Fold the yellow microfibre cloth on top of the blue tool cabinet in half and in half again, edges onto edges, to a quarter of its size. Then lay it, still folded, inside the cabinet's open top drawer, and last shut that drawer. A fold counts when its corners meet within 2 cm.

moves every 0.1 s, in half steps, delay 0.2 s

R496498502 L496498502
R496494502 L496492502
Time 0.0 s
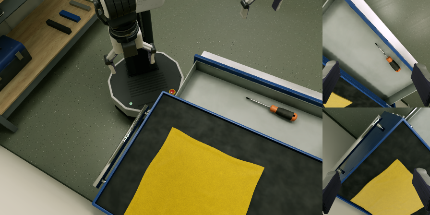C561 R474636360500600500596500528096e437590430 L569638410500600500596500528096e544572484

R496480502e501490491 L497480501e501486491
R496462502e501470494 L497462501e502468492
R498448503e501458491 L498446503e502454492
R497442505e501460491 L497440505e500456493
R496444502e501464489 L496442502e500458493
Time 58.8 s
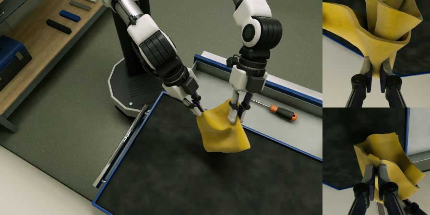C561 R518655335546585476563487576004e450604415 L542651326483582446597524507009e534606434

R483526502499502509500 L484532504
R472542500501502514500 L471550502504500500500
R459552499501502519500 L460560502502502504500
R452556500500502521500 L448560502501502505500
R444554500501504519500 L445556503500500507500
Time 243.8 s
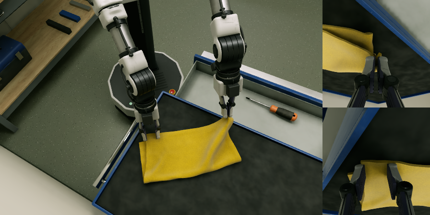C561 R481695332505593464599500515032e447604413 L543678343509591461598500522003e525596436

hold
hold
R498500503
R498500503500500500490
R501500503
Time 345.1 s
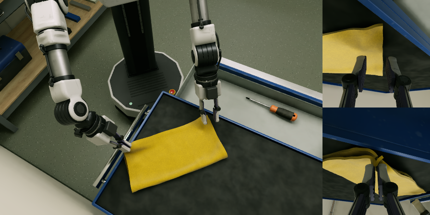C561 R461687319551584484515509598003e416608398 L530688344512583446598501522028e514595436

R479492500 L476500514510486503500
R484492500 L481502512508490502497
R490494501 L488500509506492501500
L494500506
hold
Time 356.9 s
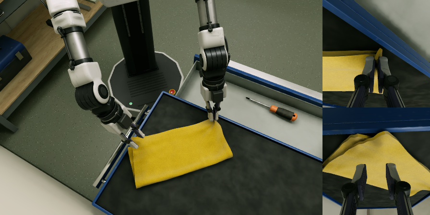C561 R471684324540588477551500586028e426600404 L535692347507592461598500520004e520599435

R515506518504546505500 L520496502
R515506518506546506500 L520498502
R514508515506544506500 L520498502
R511506513504534505500 L515498502
R506504510502524504500 L510498503
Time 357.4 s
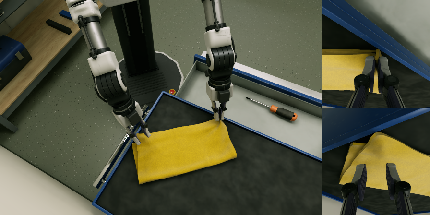C561 R475686328525591468580499560028e435596409 L540692347507592461598501520004e523599435

R502500508
R500498504 L501498503
hold
hold
hold
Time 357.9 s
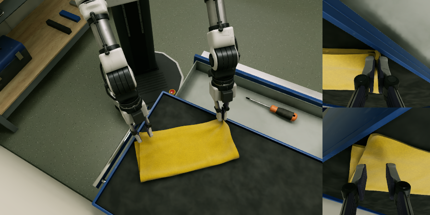C561 R476687329518592466588500548028e439597412 L542692347507592461598500520004e525599435

hold
hold
L498498503
R498500503
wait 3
R502500508500502500500 L503496502
R505502515500504500500 L508494502
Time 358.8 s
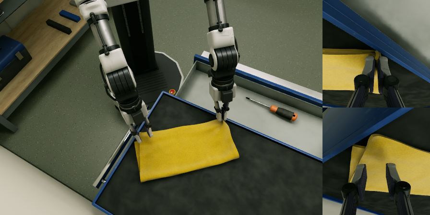C561 R476687329518592466588500548028e439597411 L541692347507592461598500520004e525600435

R510504522500506500500 L515494502
R513504526502508501500 L518494501
R515504527502508501500 L521494500
R512506528502508501500 L519494499
R509506521 L513494501
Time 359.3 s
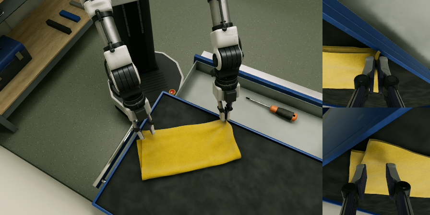C561 R478688333517592466590500544028e441596413 L544691347507592461598501520004e527600435

R505502515 L508494502
R502500508501502498500 L503494502
hold
L499498502
R498498503
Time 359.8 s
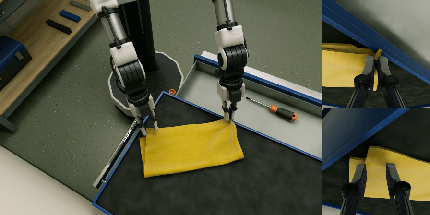C561 R480689336515593466591500541028e445595416 L547690346507592461598500520004e529600435

hold
hold
R500500504500502500500 L496498502
R499502509498506499500 L495498501
R500504512498508499500 L493498500
R501502514497510501500 L492498502
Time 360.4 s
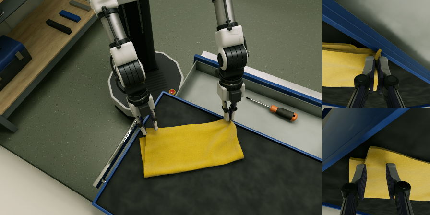C561 R480690337515593466592500540028e445595416 L547690346507592461598500520004e529600435

R502502513497510501500
R502504513498510499500 L495496501
R502506513500510500500 L493496500
R501508510500506500500
R499508506
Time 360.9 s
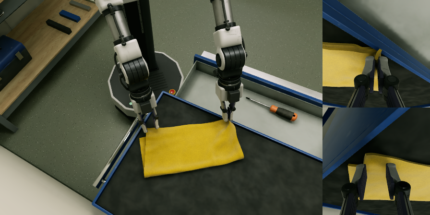C561 R481691339513592463595500532028e447594418 L546690346507592461598500520004e528600435

R498510503
R499510502
R499510502
R498510503
R496512502
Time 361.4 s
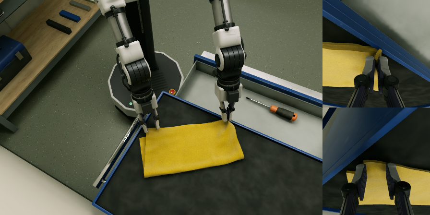C561 R481694340512592463595500530028e448596418 L545690346507592461598500520004e528600435

R498512503
R499510502
R499498502
hold
hold
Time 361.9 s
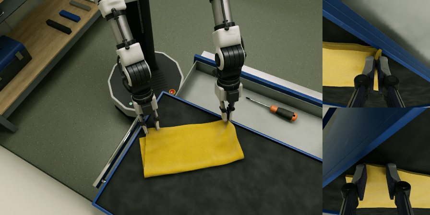C561 R481696340512592462595500531028e448597418 L545690346507592461598500520004e528600435

hold
hold
hold
R498500503500500500490
R498500503500500500490
hold
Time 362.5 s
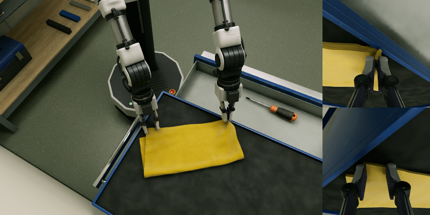C561 R481695340512592463595500531028e448597418 L546690346507592461598500520004e528600435

hold
R499500502500500500492
hold
R499502502
hold
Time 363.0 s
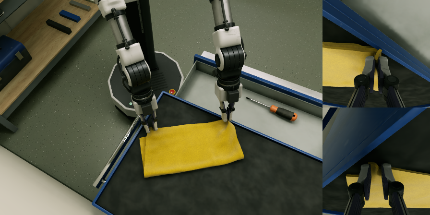C561 R481695340511592463595501531011e448597418 L545690346507592461598500520004e528600435

R498500503500500500495
R499502502501500498495
hold
hold
hold
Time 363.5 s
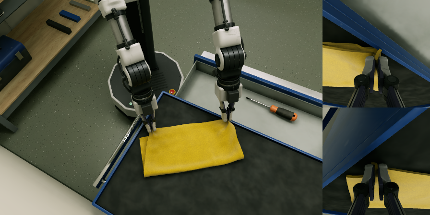C561 R481696340511592463595501531004e448597418 L545690346507592461598500520004e528600435

R498502503500500500490
hold
hold
hold
hold
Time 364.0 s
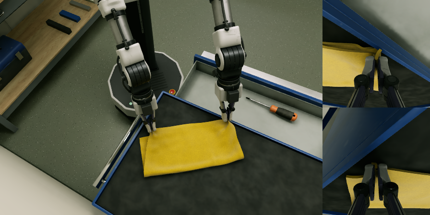C561 R481696340512592463595500530004e448597418 L546690346507592461598500520004e528601435

R500492500 L499492502
R500480496 L498486499
R501468494 L498478499
R500460493 L497474498
R501456491 L497472498
R501454491 L497474498
R501466494 L498480499
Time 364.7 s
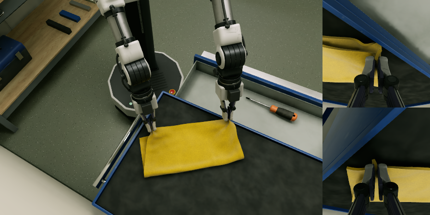C561 R482691338512592463595500530003e448595418 L545687345507592461598500520004e527599435

R502476497 L498486499
hold
L499496502
hold
L498496503
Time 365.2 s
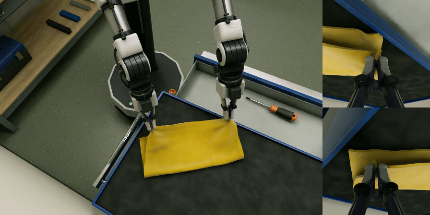C561 R482684337512592463595500530003e447593419 L545683344507592461598500520004e527598436

hold
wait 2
R498476496498502499500 L499478495498508499500
R496454491497504498500 L499456486498516499500
R495428485495506497500 L500432477496526500500
R496418484495506497500 L499422474496532500500
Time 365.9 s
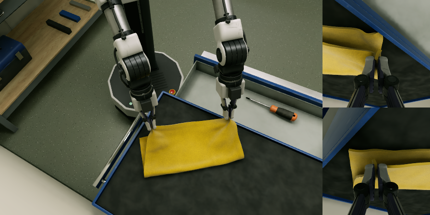C561 R482683336512592463595500530003e446592419 L545682344507592461598500518004e527598436

R496410484495506497500 L498412471494534499500
R495410488496506495500 L498410476494534499500
R497408501500506493500 L501410487494528499500
R498408515504506489500 L504410500495520501500
R499408530506504485500 L505410515495514501500
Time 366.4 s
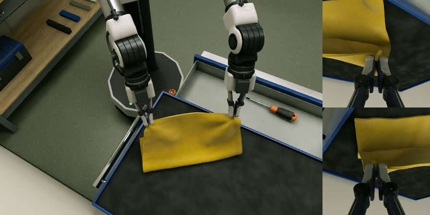C561 R482663332512590459597498525003e443585422 L545663337497590457600499493004e531597437

R500412537508504482500 L504412525494510503500
R501414542511504481500 L505412531492508502500
R500418544510504483500 L506416533495508501500
R500416544509502484500 L506416533495508501500
R502416545506500485500 L507416536
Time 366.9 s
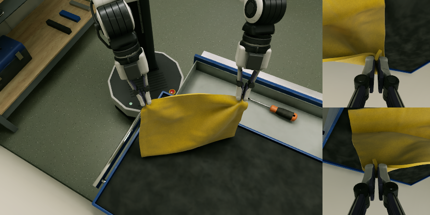C561 R482641338522590462597486521003e439574430 L547641339491588453598500481004e533588442

R501418547505498487500 L507418543496502502500
R502418549502498488500 L508416546497502501500
R502418549502498488500 L507416548497502501500
R504422546501498489500 L505420547497500501500
R501440535502498492500 L504440537
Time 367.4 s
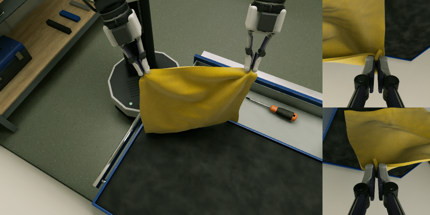C561 R482621349532588466594473520003e434564441 L549621348488586450597500477004e534575452

R500458523501498494500 L502460524
R499480511 L500480512
hold
hold
R498498503
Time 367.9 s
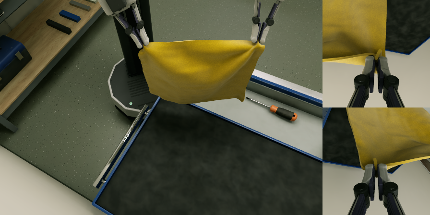C561 R483607356538587467592468521003e432559448 L550608356488585449597500477004e535569459

hold
hold
hold
L496500502
R496500502
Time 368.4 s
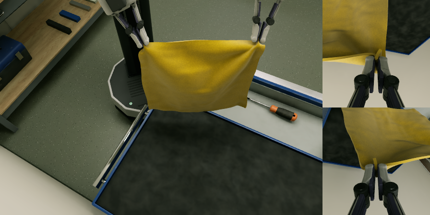C561 R483607356538587467592467521003e432559448 L550607356488585449597500477004e534568460

hold
hold
hold
hold
hold
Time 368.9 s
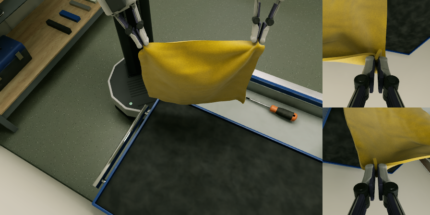C561 R483608356538587467592467521003e432559448 L550608356488585449597500477004e534568460

L496498502
hold
hold
hold
hold
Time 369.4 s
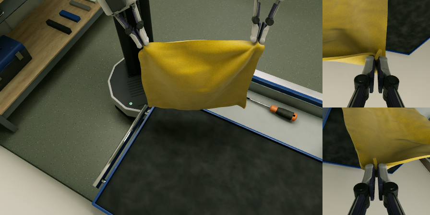C561 R483608356538587467592467521003e432559448 L550608356488585449597500477004e534568460

hold
R495498501 L502498504
R490498501 L505498503
R489498503 L505498503
R491498504 L503498502498500499500
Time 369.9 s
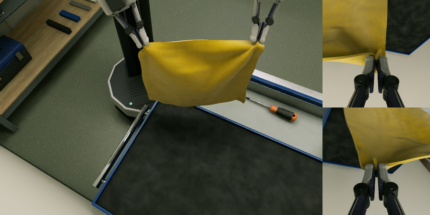C561 R483608356538587467592467521003e432559448 L550607356488585449597500477004e534568460

L502498504
hold
hold
hold
hold
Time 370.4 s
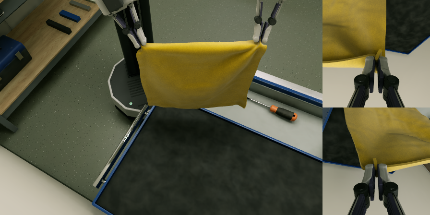C561 R482608356538587467592467521003e431558448 L551607356488585448597500477004e535568460

hold
hold
hold
hold
hold
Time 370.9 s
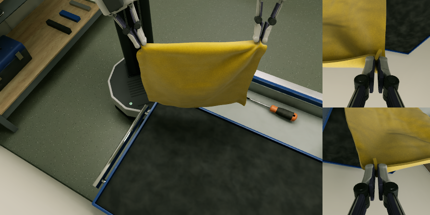C561 R482608356538587467592467521003e431558448 L551607356488585448597500477004e535568460

hold
hold
hold
hold
hold
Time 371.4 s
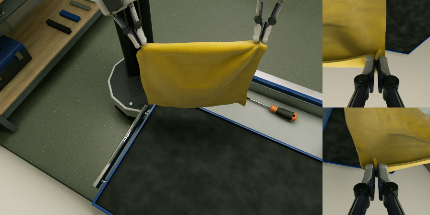C561 R482608356538587467592467521003e431558448 L552607356488585448597500477004e535568460

hold
hold
hold
hold
hold
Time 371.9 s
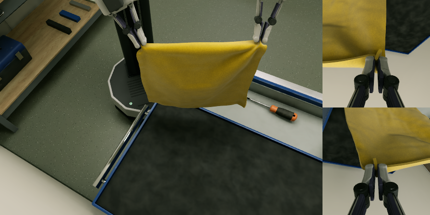C561 R482608356538587467592467521003e431558448 L552607356488585448597500477004e535568460

hold
hold
hold
hold
hold
